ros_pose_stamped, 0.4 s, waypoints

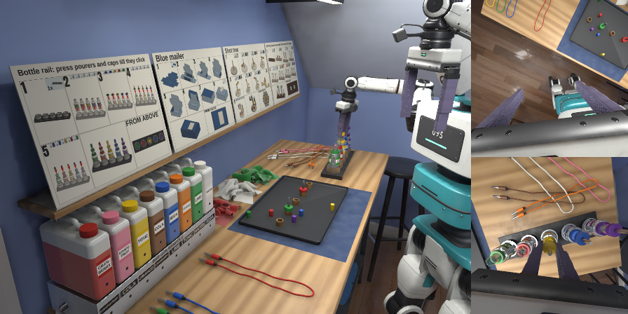R 149 -682 1050, 5 -8 -100, -83 -56 0, 30. L 331 172 1338, 0 0 -100, 0 -100 0, 128. Base. Camera 886 967 1548, -11 -93 -34, -99 12 0
right_pose: {position: {x: 0.1491, y: -0.6824, z: 1.0497}, orientation: {x: 0.883, y: -0.468, z: 0.038, w: 0.023}}
right_gripper: {position: 0.0303}
left_pose: {position: {x: 0.3306, y: 0.1723, z: 1.3377}, orientation: {x: 1.000, y: 0.000, z: 0.000, w: 0.000}}
left_gripper: {position: 0.1280}
base: {forward: 0.0000, left: 0.0000, turn_left: 0.000}

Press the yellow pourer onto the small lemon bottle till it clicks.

right_pose: {position: {x: 0.1491, y: -0.6815, z: 1.0403}, orientation: {x: 0.883, y: -0.468, z: 0.038, w: 0.023}}
right_gripper: {position: 0.0463}
left_pose: {position: {x: 0.3306, y: 0.1727, z: 1.3374}, orientation: {x: 1.000, y: 0.001, z: 0.000, w: 0.001}}
base: {forward: -0.0003, left: -0.0001, turn_left: 0.000}
